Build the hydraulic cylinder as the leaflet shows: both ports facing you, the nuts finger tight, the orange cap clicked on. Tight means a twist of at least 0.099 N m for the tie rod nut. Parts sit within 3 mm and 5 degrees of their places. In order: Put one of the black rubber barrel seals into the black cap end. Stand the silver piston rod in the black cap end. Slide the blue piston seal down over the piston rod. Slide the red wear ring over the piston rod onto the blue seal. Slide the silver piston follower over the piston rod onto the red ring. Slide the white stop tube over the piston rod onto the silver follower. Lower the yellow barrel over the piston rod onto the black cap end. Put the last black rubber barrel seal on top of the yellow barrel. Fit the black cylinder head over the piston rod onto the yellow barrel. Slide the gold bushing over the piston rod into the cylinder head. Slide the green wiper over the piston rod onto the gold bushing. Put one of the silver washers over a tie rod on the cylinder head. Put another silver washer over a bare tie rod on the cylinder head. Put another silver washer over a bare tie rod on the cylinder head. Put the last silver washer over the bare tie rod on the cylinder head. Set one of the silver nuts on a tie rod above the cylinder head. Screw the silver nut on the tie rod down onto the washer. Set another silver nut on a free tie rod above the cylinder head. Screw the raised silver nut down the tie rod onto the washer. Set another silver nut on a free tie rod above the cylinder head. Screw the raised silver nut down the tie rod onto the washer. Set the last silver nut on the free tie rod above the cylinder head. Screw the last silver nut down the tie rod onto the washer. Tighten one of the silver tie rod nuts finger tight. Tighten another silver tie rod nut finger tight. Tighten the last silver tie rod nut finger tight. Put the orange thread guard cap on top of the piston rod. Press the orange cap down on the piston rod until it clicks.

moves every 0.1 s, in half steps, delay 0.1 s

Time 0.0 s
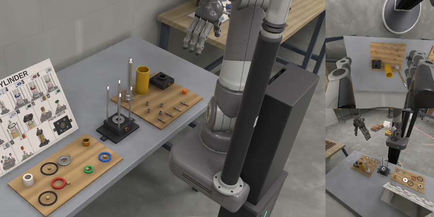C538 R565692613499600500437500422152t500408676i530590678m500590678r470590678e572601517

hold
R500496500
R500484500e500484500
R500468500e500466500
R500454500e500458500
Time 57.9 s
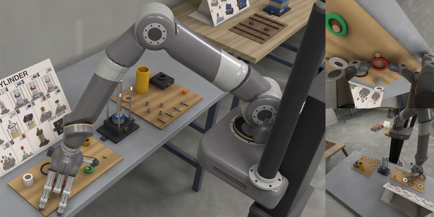C538 R439773487472596500497499400041t500466658i530614666m500530659r470611667e509621494

R512454517502504501500i500492505r500492504
R524442540500510500500t500503499i500496502m500497500r500495503
R532436559500514500500r500501499
R539434570500516500500i500501499r500505497
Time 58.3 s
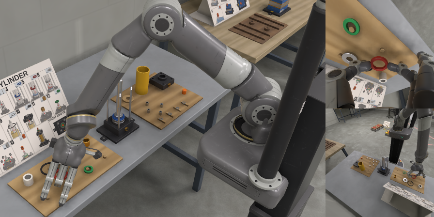C538 R442764492471596502494500400040t500466658i530605671m500529660r470601673e515614496

R542432572498518499500m500496498
R543432574498518499500m500495498r500502499
R542432575501518498500t500504499i500498501m500494498r500498502e561450523
R542432572501518498500i500495503r500495503e561454516
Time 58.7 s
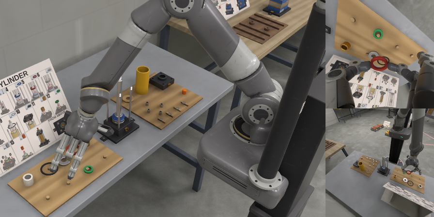C538 R451749508471596505481499402040t500466658i530606670m500529660r470606670e527601504

R540432568498516499500i500493504m500494498r500493504e563458520
R539430573498516499500i500493504r500493503e565460519
R541430574501518498500i500494503r500494503e566464514
R540428571501518498500e565468509
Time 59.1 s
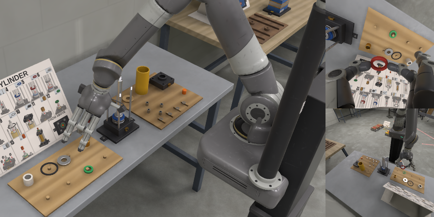C538 R460733524472596508468499405040t500466658i530600674m500529660r470599674e542591508

R540430571500518497500
R539430573498518499500
R541430574500518500500
R541430574501518498500i500498501r500499500
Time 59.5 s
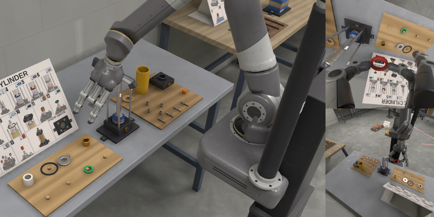C538 R470717540474596512455499411040t500466658i530596676m500529660r470596676e557584509

R542432572501518498500
R542436575500518500500
R539460570500518500500
R532504556500514500500
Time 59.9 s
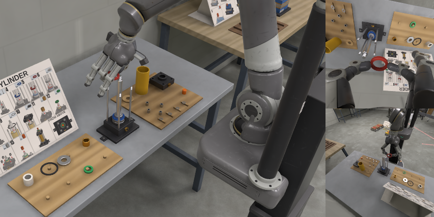C538 R479702557475596516443499418040t500466658i530595676m500529660r470595676e568580507

R520546536505510504500
R509576515511504509500i500502499m500496499r500502499
R504590501514500514500i500504498r500504498
R503596497516500518500t500504498m500495498
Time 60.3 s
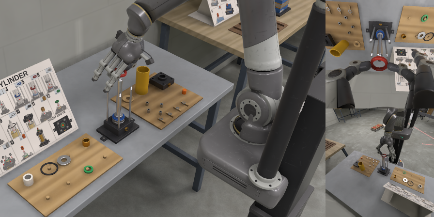C538 R484710566474594521437500422040t500466658i530595676m500529660r470595676e566581510

R501588496515500520500t500505499i500501499m500493498r500501500
R499570492512500517500i500499500r500499501
R501558493511498514500i500498501r500498502
R501558496513498516500t500504498i500498501r500498501e424532477
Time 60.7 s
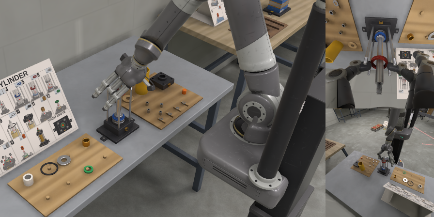C538 R484729565462588530437499422038t500467658i530597675m500529660r470598675e554586511

R500566497516500518500e413546484
R501570498519500521500e404560492
R503562500516500518500e413562499
R503552500510500510500e437554505
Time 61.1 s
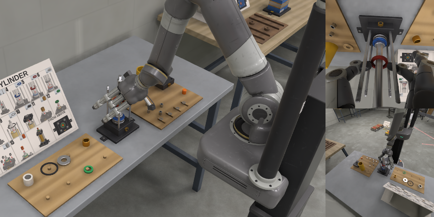C538 R484743565451578539437499422038t500467658i530595676m500529660r470595676e536595508

R501536498
R501518498503498503500t500503499
Rt500502499i500505498m500495498r500504498
Ri500509496m500496498r500509496
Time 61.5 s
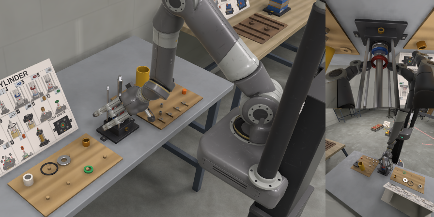C538 R484751566447574542437500422038t500467658i530595676m500529660r470595676e526603509

Ri500510495r500510495
Ri500508495r500509495
hold
Ri500504497r500504497
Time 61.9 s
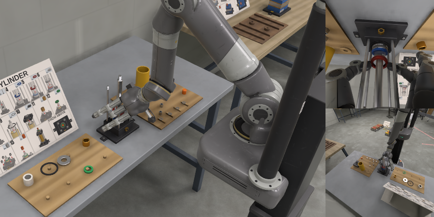C538 R484751565447574542438500422038t500467658i530605671m500529660r470605671e526604509

hold
hold
R496508502
R495516503
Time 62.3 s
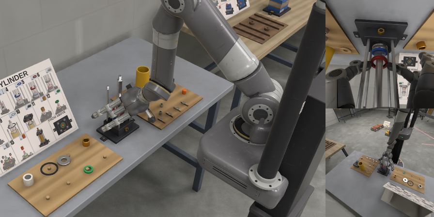C538 R484751565447574542438500422038t500467658i530609668m500529660r470609668e526604509

R497518503
R502514501
R504506498
R505502497
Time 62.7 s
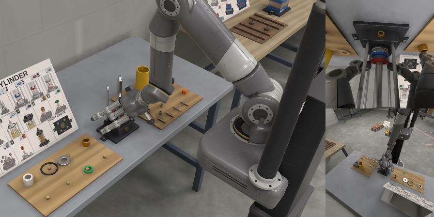C538 R483754566447574542438500422038t500467658i530609668m500529660r470609668e523607511

R503502497
R501504498
R500506500
R499508502
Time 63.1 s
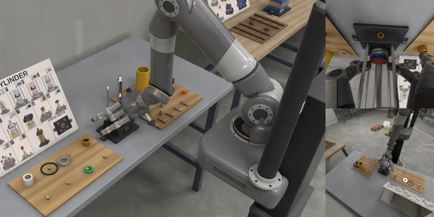C538 R484755565447574542438500422038t500467658i530609668m500529660r470609668e523607511

R499506502
hold
hold
hold
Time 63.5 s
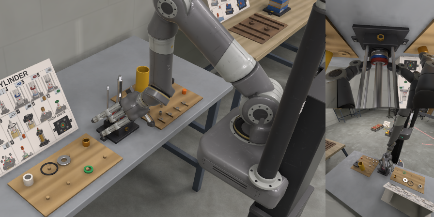C538 R484756565447574542438500422038t500467658i530609668m500529660r470609668e522608511

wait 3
Rt500502499i500501500m500497499r500501500
Rt500501500m500499500
Rt500499500i500499500m500501500r500499500
Rt500497500m500502500
Rt500496500m500504500
Ri500508495m500505500r500508495
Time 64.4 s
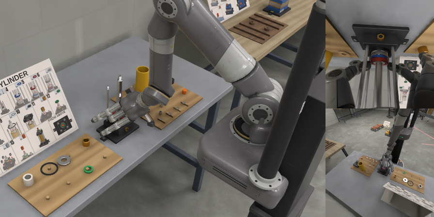C538 R484756565447574542438500422041t500465658i530609668m500530660r470609668e522608511

Ri500509494r500512492
Ri500509494r500512492
Rt500500499i500508494r500508494
Rt500501500i500507495
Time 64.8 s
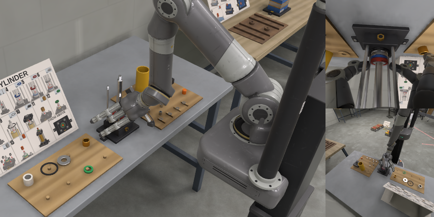C538 R484756565447574542438500422047t500463658i530618662m500534660r470622660e522608511

Ri500505496r500501498
R500496500r500503497
R500478500
R500456500498500499500i500502498
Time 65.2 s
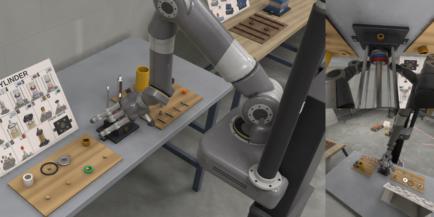C538 R484755565447574542438500422047t500464658i530623659m500534660r470621660e522608511

R500432500492502491500r500505496
R499418502487500484500
R499420502485500483500r500502498
R497432503484500482500
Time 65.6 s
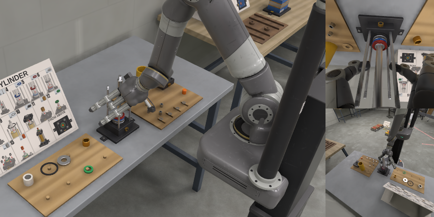C538 R484740565453580537438500422047t500464658i530622659m500534660r470625657e536595507

R496434502485500480500
R499422504488500483500
R500410503490500490500
R498402499494500495500e580470490
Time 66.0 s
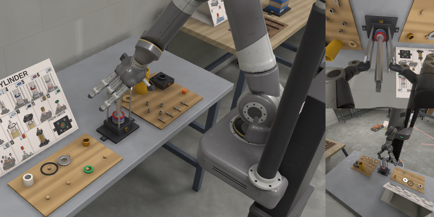C538 R484724566463588530438500422047t500464658i530622659m500534660r470625657e556585510

R495400493497498497500t500499500m500501500
R477426474497486495500
R460460457495474493500
R448500450493468492500
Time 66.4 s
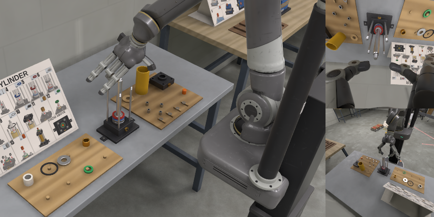C538 R481705562464590525443500418048t500463658i530622659m500535660r470625657e570579506

R446528443493466492500t500499501m500500501
R448544443493466492500
R450550444493466492500
R450554444496466492500
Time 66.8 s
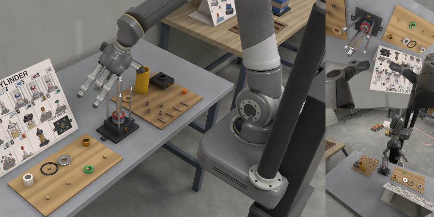C538 R470712549466593512467499406049t500463659i530622659m500535661r470625657e564582512

R447552444498464493500
R447552444496464492500
R450552444496466492500t500499501m500501501
R450552444499466492500
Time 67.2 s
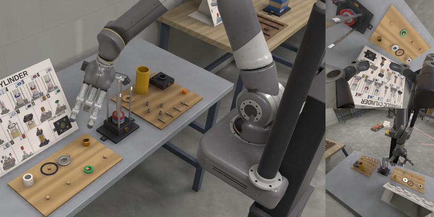C538 R458724536471596501494499400049t500462659i530622659m500535661r470625657e551590520

R448552440499466492500t500500501
R447558442501468493500
R450566447501468493500t500500501
R456576452501472493500
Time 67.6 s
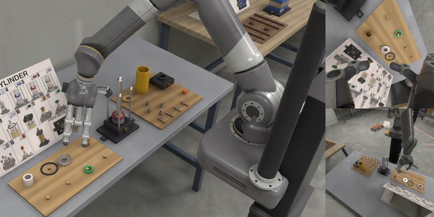C538 R447737523478597494520498402050t500462660i530622659m500536662r470625657e536601524

R466584460501478496500
R479590472501484498500
R487590484501490498500e451558497
R492572494e464546497
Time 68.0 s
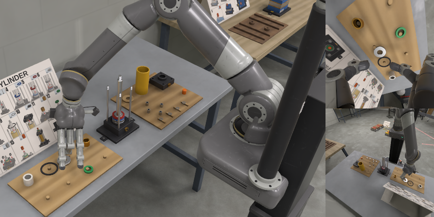C538 R440756515484598491535497406051t500462661i530622659m500536662r470625657e521616525

R498548499e479530501
R502524501500500503500e492514501
R502510501e497504500
hold
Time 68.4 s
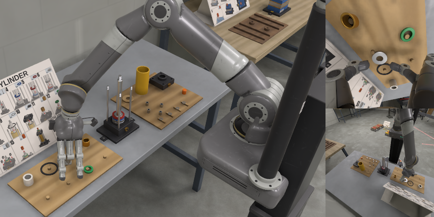C538 R439766515484598491536498407051t500462661i530622659m500536662r470625657e516624525

hold
hold
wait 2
R498518499
R498536496
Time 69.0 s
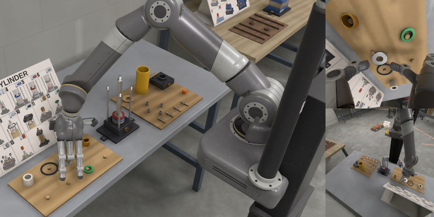C538 R439766515483598491536498407051t500462661i530622659m500536662r470625657e516623525

R500536497
R499522502
R500510500
R500504500
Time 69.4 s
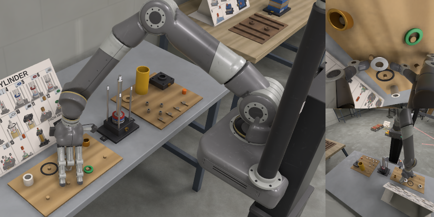C538 R439773515484598491536498407050t500462660i530622659m500536662r470625657e513628525

Rt500499500
hold
Rt500504498i500502498m500496498
Rt500505498m500495498
hold
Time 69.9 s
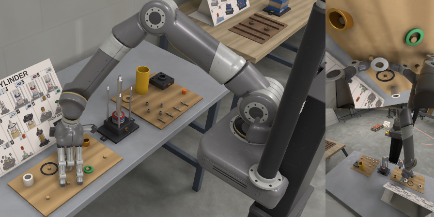C538 R439773515484598492536498407047t500464659i530622659m500534661r470625657e513628525

Ri500503497m500495499
Rt500498501m500498499
Rt500499501i500501499m500495498r500496503
Rt500501500i500498501r500493506
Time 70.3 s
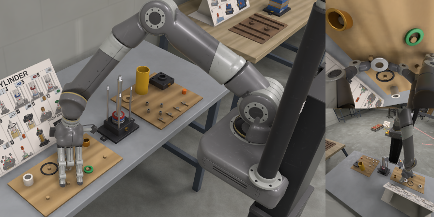C538 R439774514484598491536498407043t500465658i530621660m500531660r470624657e513629525

R500498500t500502499i500497503m500496499r500493506
Rt500502498i500497502r500492506
R499498502t500503498i500498502r500493505
R500498500t500504499i500497502m500496500r500494504
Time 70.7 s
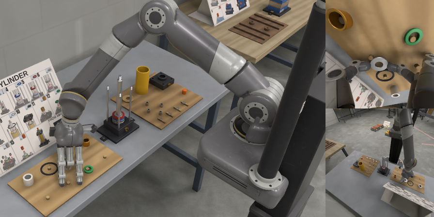C538 R439773514484598491536498407040t500466658i530618663m500529659r470615665e513628525

R500496500i500495504r500494504
R500496500t500504499m500494499r500494504
Rt500505499i500494504m500493498r500493504
R500498500t500506498m500491497r500493504
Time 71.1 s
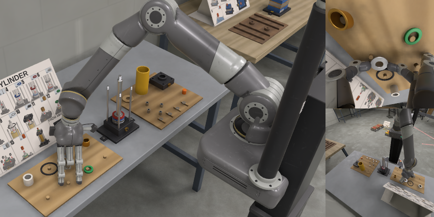C538 R439772514484598491536498407039t500466658i530614666m500529660r470608669e513628525

Ri500494504r500493504
Ri500492505r500492504
Ri500492505r500493503
hold
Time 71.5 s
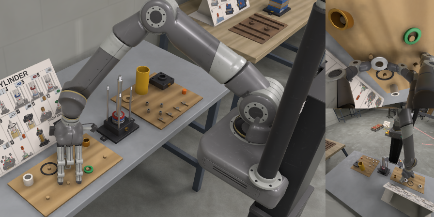C538 R439772514484598491536497407039t500467658i530610668m500529661r470599674e513628525

R500492503i500492505r500497501
R500474503
R500450500i500493504m500490496r500499501
R500426500
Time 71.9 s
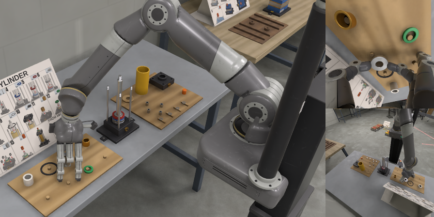C538 R439768515484598491536497407039t500467658i530603673m500529661r470595676e514626525

R508412509500506500500
R524408524500516500500i500497501
R537410537498524499500
R545418549498528499500i500497501
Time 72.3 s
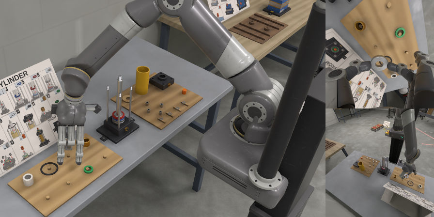C538 R442749518482598493528498404038t500467658i530599675m500529661r470595676e523613524

R550428556500532497500i500496501
R552434563500536497500
R554434564498536499500
R555434562500536500500e558452480
